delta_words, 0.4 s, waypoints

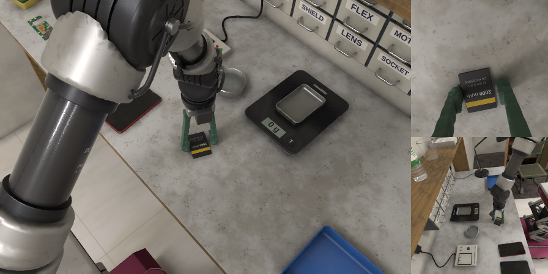R -14 792 501, 0 100 0, 96 0 29, 52. Camera 808, 0 84 54, 100 0 0

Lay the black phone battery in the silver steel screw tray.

R up 1 tipaway 0 close 8
